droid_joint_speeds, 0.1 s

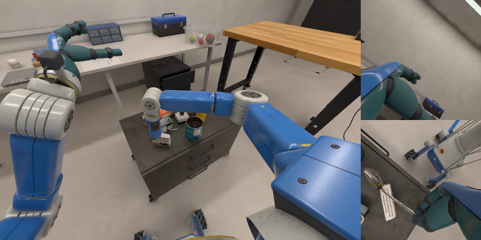R joints 67 36 -68 91 78 -78 -122, 582 -18 186, 62 23 -75, -77 0 -63, 0, tips 16 41 124, 21 52 125, 4 52 125. L joints 39 23 -16 139 -3 -70 106, 546 55 605, 65 -76 1, -71 -61 -35, 96, tips 15 12 123, 21 -106 124, 4 -106 125. Torso joints 436. Base. Head -17 46. Camera 131 -24 706, 67 -21 -72, -30 -95 0

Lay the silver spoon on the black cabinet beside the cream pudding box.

[0.05, -0.37, -0.53, -0.18, -0.12, -0.35, -0.08, 1.00, 0.000, 0.000, 0.000, 0.000, 0.000, 0.000, 0.000, 0.000, 0.000, -0.01, 0.00, 0.00, 0.00, 0.00, 0.01, 0.00, 0.00, 0.000, 0.000, 0.000, 0.000, 0.000, 0.000, 0.000, 0.000, 0.000, 0.002, 0.000, 0.000, 0.00, 0.00, 0.00]
